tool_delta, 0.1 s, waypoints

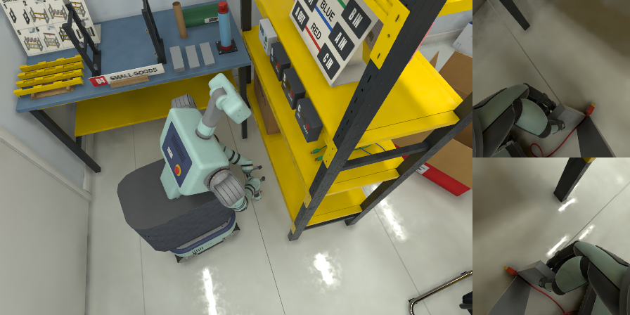R 56 1658 693, -11 83 54, 31 54 -78, 10, tips 12 27 105, 18 49 105, 3 51 105. L 23 1658 791, 22 84 -50, 29 -54 -79, 10, tips 14 -26 105, 19 -48 105, 3 -48 104. Base. Camera 1829, -4 86 50, 100 5 0

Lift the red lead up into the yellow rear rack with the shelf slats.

R500495492501503498490t500520492i499490496m500494497 L497505492500499500490t501480493i498510496m500505498 B501500500
